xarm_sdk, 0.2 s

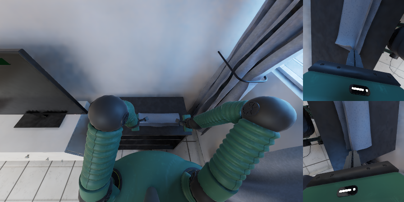R 432 -244 818, 39 2 -92, 92 5 39, 4. L 437 112 819, 39 2 -92, -92 -5 -39, 2. Base. Head 0 54. Camera 106 -2 1585, 58 0 -81, 0 -100 0
right.set_servo_cartesian([432.1, -243.6, 818.3, 157.1, 0.1, 92.8])
right.set_gripper_position(27)
left.set_servo_cartesian([437.3, 111.8, 819.0, -157.2, -0.1, -87.0])
left.set_gripper_position(18)
base.move(0.0, 0.0, 0.0)
head.move(-0.1, 54.4)

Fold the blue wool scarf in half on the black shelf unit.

right.set_servo_cartesian([424.9, -244.3, 810.6, 156.7, 0.2, 92.8])
right.set_gripper_position(212)
left.set_servo_cartesian([431.1, 111.0, 811.6, -156.8, -0.1, -87.0])
left.set_gripper_position(211)
base.move(-0.1, 0.0, 0.0)
head.move(0.0, 54.4)
